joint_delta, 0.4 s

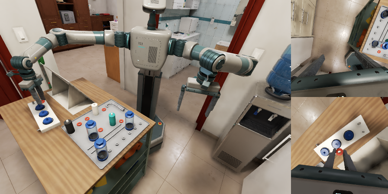R joints 95 66 -107 77 -85 79 -95, 610 -586 137, 0 1 -100, -96 -27 0, 31. L joints 95 55 -80 103 -84 103 -131, 587 345 297, 0 0 -100, 0 -100 0, 128. Torso joints 755. Base. Camera 1125 201 727, -79 -15 -60, -24 97 8

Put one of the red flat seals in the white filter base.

R448524500410512456442492 L500500500499500500500500 B500500500
